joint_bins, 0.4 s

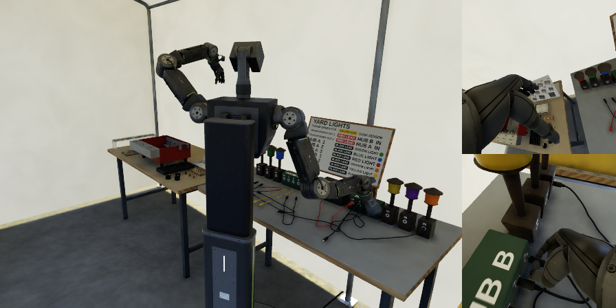R joints -10 19 37 86 8 -67 104, 340 -577 860, 61 7 -79, -49 -75 -44, 3, tips 15 26 90, 16 44 93, 6 37 53, -8 36 47, -18 35 43. L joints -8 131 35 97 117 -70 29, 479 305 1465, 0 0 -100, -100 0 0, 81, tips 13 10 103, 18 -89 104, 3 -90 105, -11 -90 102, -24 -88 86. Torso joints 889. Base. Camera -1211 -461 1570, 89 37 -28, 38 -92 0

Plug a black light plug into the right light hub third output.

131 129 127 125 127 128 128 0 128 128 128 128 128 128 128 128 128 128 128 128 128 128 128 128 128 128 128 128 128 128 255 128 128 128 128 128 128 128 128 128 128 128 128 128 128 128 128 128 128 128
